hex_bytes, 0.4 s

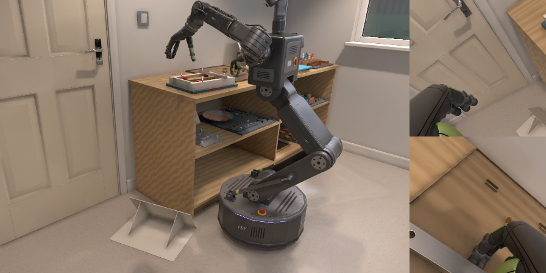R 228 410 2237, 0 100 0, -73 0 68, 19, tips 15 29 124, 23 63 125, 10 63 125, -10 40 61, -21 40 55. L -92 196 1437, 0 100 0, 83 0 -55, 96, tips 15 12 123, 21 -106 124, 4 -106 125, -13 -107 122, -28 -104 102. Base. Camera 1254, 1 37 93, 100 -3 0

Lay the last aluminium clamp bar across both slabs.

7FE7FD7C3800800800F308008008008008008008008008008058017E68077E8806800800800800800800000800800800800800800800800800800800800800800800800800800
